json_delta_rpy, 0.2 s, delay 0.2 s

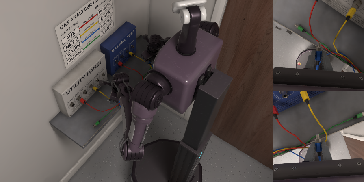R 374 -225 143, 21 -7 -98, -29 -96 0, 16. L 359 127 143, 21 11 -97, 46 -89 0, 15. Base. Camera -293 791 1531, 35 -47 -81, -79 -61 1

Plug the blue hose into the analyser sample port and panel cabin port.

{"right": {"position": {"x": 10.1, "y": 8.0, "z": -0.7}, "rotation": {"roll": 0.0, "pitch": 0.0, "yaw": 2.8}, "grip": 0.00}, "left": {"position": {"x": 8.0, "y": -14.0, "z": -0.8}, "rotation": {"roll": 0.0, "pitch": 0.0, "yaw": -3.6}, "grip": 0.00}}
